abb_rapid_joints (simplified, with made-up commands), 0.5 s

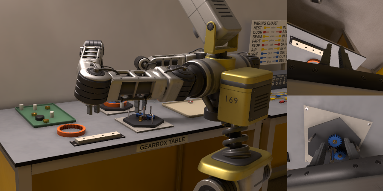R joints 86 25 -91 87 -93 87 52, 480 -84 910, 1 0 -100, 18 -98 0, 48. L joints 114 82 -98 126 102 -101 42, 320 330 1021, 0 0 -100, 4 100 0, 20. Torso joints 397. Base. Camera -666 1165 1409, 65 -72 -25, -73 -68 4
T_ROB_R: MoveAbsJ [86.4,24.8,-90.9,87.0,-93.5,87.4,51.8], v10, fine, tool0;
T_ROB_R: g_MoveTo 47.9;
T_ROB_L: MoveAbsJ [113.7,82.5,-97.8,126.3,101.8,-100.6,42.3], v10, fine, tool0;
T_ROB_L: g_MoveTo 19.7;
Set_torso [397.1];
Set_base [0.0,0.0,0.0];

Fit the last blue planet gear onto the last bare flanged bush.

T_ROB_R: MoveAbsJ [94.3,30.8,-85.6,92.2,-86.4,96.3,48.3], v200, fine, tool0;
T_ROB_L: MoveAbsJ [113.7,82.4,-97.8,126.4,101.8,-100.6,42.4], v10, fine, tool0;
Set_base [-0.2,0.0,0.0];
